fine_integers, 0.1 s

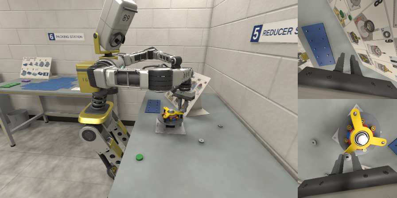R 466 -113 120, 0 0 -100, -74 68 0, 24. L 460 161 148, 0 0 -100, 88 -48 0, 18. Base. Camera 275 -854 485, 0 93 -38, 100 0 1
46606,-11292,11972,-12644,28741,37,2395,46043,16085,14758,-26977,-16032,-19,1845,0,0,0

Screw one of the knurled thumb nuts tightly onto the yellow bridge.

46545,-11286,11776,-8006,30391,-22,1412,46051,16071,14784,-26982,-16030,-26,1845,14,-6,-3
